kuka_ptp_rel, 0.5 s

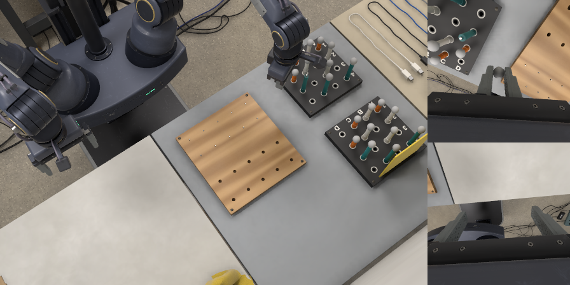R joints -11 4 4 94 -20 87 16, 385 -225 1060, 0 0 -100, 0 -100 0, 110. L joints 17 19 7 91 -24 68 24, 456 349 932, 0 0 -100, 43 -90 0, 18. Torso joints 430. Base. Camera 939 -141 2063, -36 19 -92, 56 83 -5

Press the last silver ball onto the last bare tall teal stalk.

L: PTP_REL {A1 6.20, A2 3.93, A3 -2.39, A4 -10.68, A5 1.87, A6 3.18, A7 -11.10}
L: GRIP(0.1)
